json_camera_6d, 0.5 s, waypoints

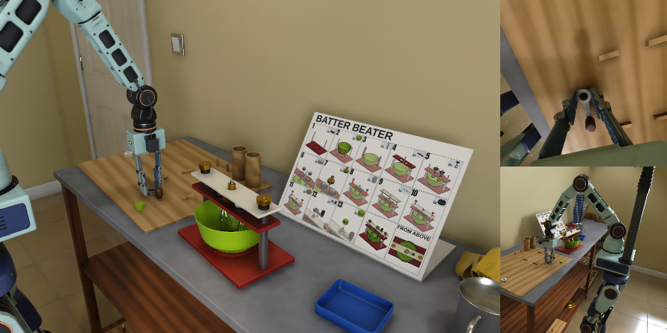R -302 61 1209, -1 92 39, 80 -23 56, 32. Base. Camera 559, 0 -92 -39
{"arm": {"position": [-0.302, 0.061, 1.209], "rotation": [-0.602, -0.317, 0.733, 0.799, -0.231, 0.556], "gripper": 0.032}, "base": [0.000, 0.000, 0.000]}

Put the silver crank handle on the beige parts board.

{"arm": {"position": [-0.303, 0.063, 1.210], "rotation": [-0.609, -0.315, 0.728, 0.793, -0.235, 0.562], "gripper": 0.050}, "base": [0.000, 0.000, 0.000]}
